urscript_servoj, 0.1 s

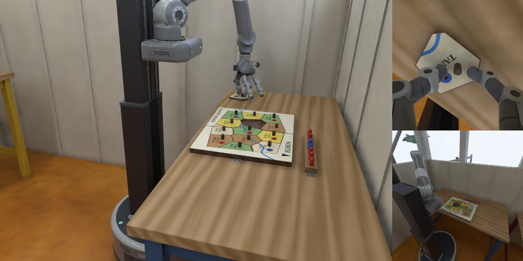R joints -54 45 -7 123 18 16 70, 344 315 40, 0 0 -100, 70 -72 0, 29, tips 0 -28 176, 30 125 156, 0 24 178, -30 120 161. Torso joints 916. Base. Camera 586 -1352 517, -27 88 -39, 96 29 1
servoj([-0.9492, 0.7789, -0.1231, 2.1440, 0.3098, 0.2779, 1.2217])
rq_move(207)
set_thumb([0.000, -0.028, 0.176])
set_index([0.030, 0.125, 0.156])
set_middle([0.000, 0.024, 0.178])
set_ring([-0.030, 0.120, 0.161])
set_torso([0.916])
set_base([0.000, 0.000, 0.0000])

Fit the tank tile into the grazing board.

servoj([-0.9461, 0.7851, -0.1182, 2.1443, 0.3146, 0.2689, 1.2223])
rq_move(220)
set_thumb([0.000, -0.026, 0.175])
set_index([0.030, 0.123, 0.158])
set_middle([0.000, 0.020, 0.177])
set_ring([-0.030, 0.124, 0.158])
